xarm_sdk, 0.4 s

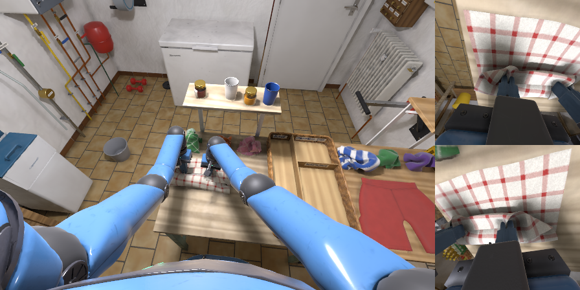R 544 97 57, -9 18 -98, 0 -98 -18, 2. L 546 222 58, -27 -8 -96, 0 -100 9, 3. Base. Head 6 54. Camera 103 8 918, 58 6 -81, 10 -99 0
right.set_servo_cartesian([544.3, 97.0, 56.8, -169.8, 4.8, 0.8])
right.set_gripper_position(23)
left.set_servo_cartesian([545.7, 221.7, 58.4, 174.9, 15.6, -1.6])
left.set_gripper_position(24)
base.move(0.0, 0.0, 0.0)
head.move(5.7, 54.2)

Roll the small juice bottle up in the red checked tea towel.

right.set_servo_cartesian([548.5, 96.9, 54.9, -169.7, 4.1, 0.9])
right.set_gripper_position(29)
left.set_servo_cartesian([550.2, 220.5, 55.8, 174.9, 15.2, -1.7])
left.set_gripper_position(30)
base.move(-0.1, -0.1, 0.0)
